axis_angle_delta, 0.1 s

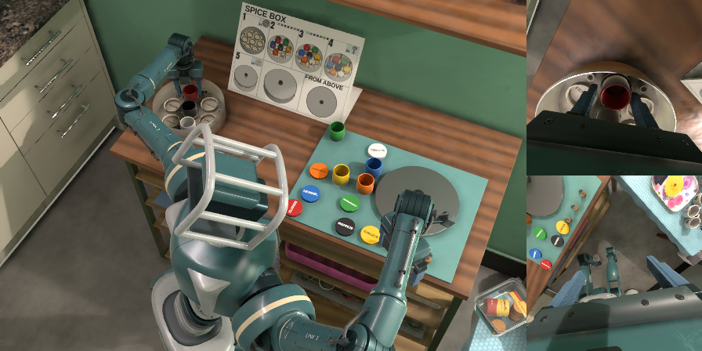R 351 -225 1132, 0 0 -100, 0 -100 0, 110. L 191 731 845, 0 0 -100, 90 -43 0, 59. Base. Camera -147 -690 2348, 22 54 -81, 90 -43 -4

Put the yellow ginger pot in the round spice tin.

right position: 0.0 0.0 0.0
left position: 0.0 0.0 0.3
base: 0.0 0.0 0.0
